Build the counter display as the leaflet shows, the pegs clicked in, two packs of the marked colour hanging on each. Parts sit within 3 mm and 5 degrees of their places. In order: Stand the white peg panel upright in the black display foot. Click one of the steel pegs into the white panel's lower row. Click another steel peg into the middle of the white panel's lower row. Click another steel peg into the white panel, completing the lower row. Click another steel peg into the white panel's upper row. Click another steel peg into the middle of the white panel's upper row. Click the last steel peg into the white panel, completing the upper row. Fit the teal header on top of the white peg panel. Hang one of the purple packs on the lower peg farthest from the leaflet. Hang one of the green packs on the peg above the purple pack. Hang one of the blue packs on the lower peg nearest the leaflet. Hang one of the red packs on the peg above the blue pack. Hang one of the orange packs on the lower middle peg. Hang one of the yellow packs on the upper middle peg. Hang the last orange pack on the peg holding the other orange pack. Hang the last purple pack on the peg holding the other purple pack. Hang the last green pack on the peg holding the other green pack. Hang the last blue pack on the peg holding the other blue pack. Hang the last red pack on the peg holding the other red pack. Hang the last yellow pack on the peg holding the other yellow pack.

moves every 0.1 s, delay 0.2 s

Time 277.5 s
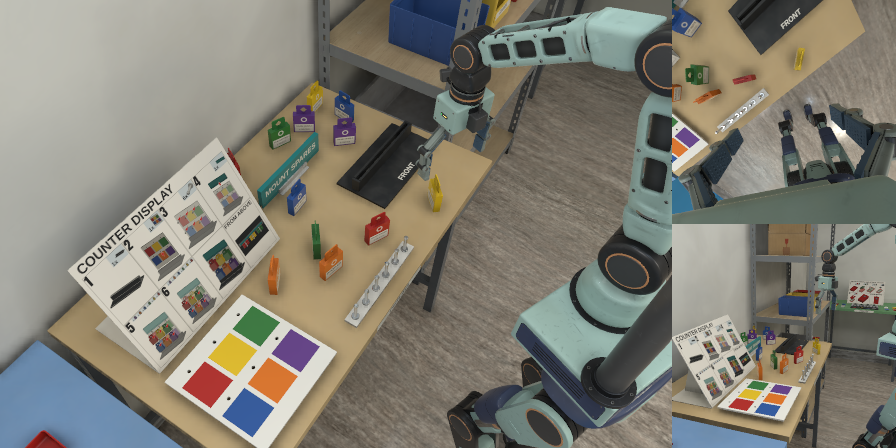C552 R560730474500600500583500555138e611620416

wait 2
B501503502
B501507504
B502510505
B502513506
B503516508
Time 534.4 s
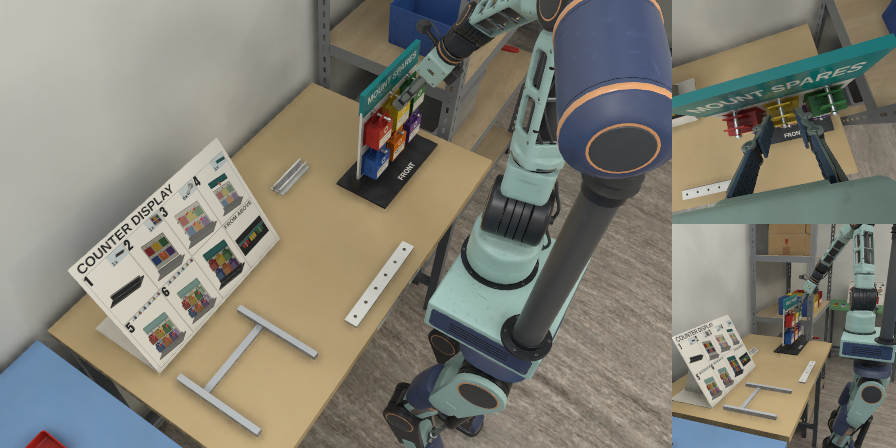C552 R542736533461588527556499583039e585621448

hold
hold
hold
hold
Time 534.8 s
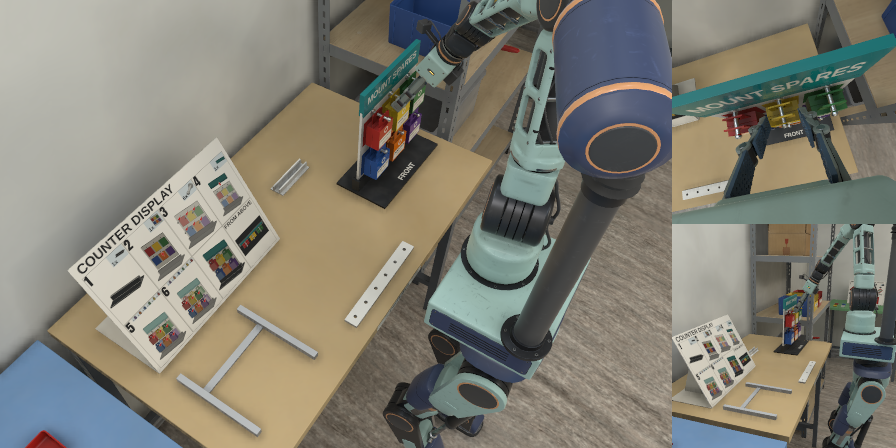C552 R542736533461588527556499583052e585621448

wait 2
R511493492
R521484485500500500540
R523471481500500499540
R519463482499500498540
R515463481498500498536
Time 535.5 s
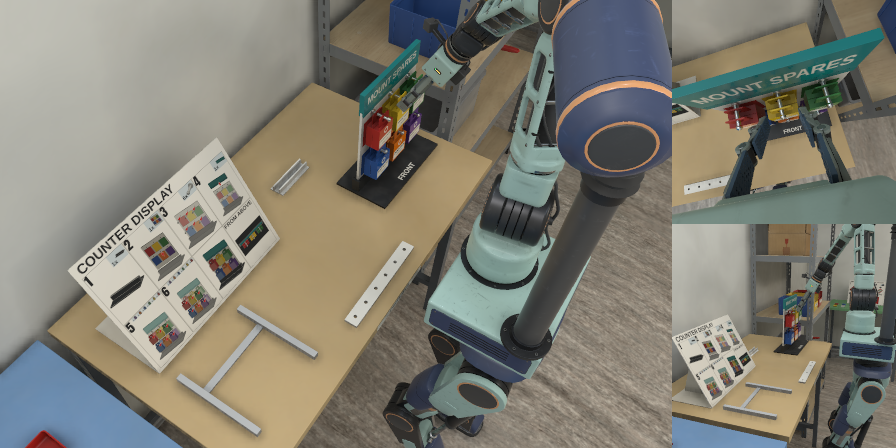C552 R547732529461588527556499583059e583618438

R514467481
R514474491500500501500
R514480501501500502500
R509490505
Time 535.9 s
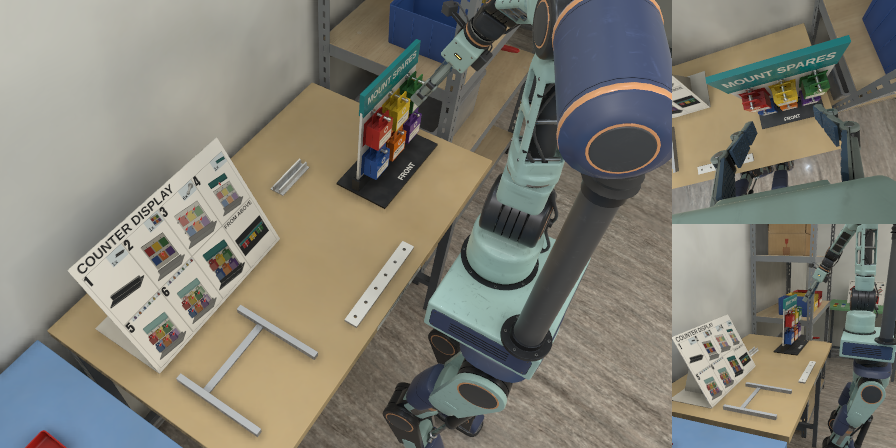C552 R554716521463589527556499583101e576617423

R503497502
hold
hold
hold
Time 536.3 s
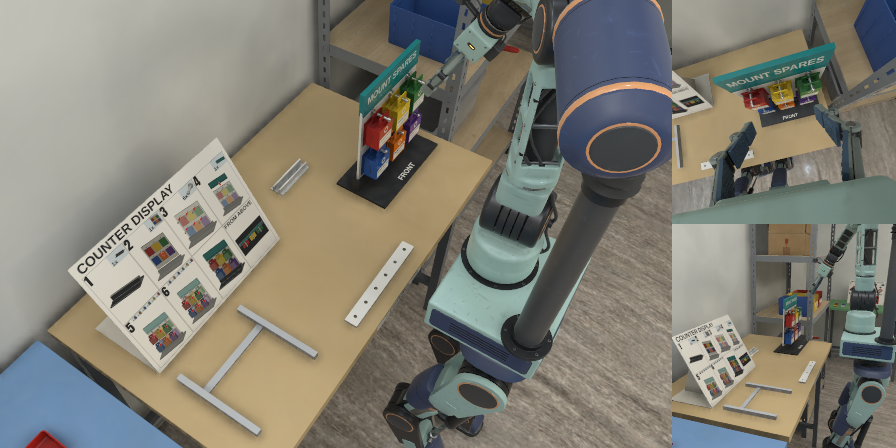C552 R557713523461588527556499583101e576617423

hold
hold
hold
hold
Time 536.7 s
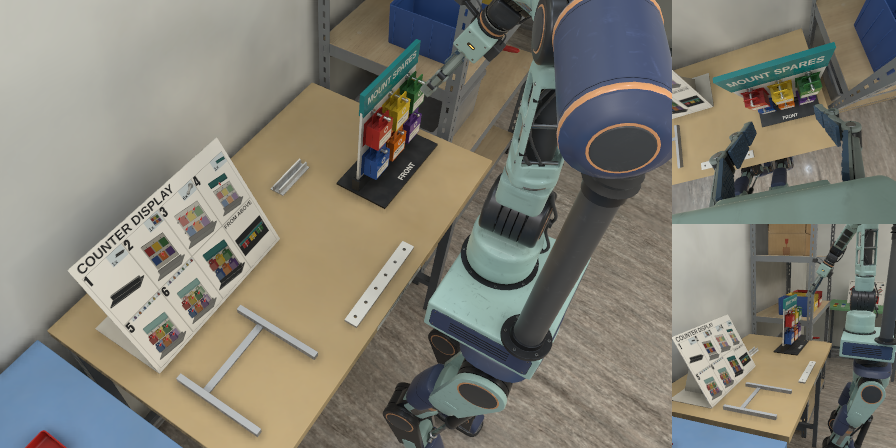C552 R557713523461588527556499583101e576617423

hold
hold
hold
hold
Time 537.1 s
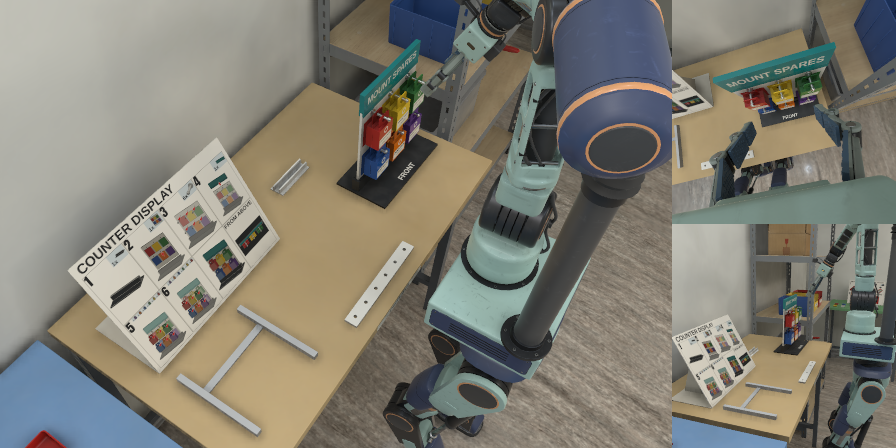C552 R557713523461588527556499583101e576617423

done
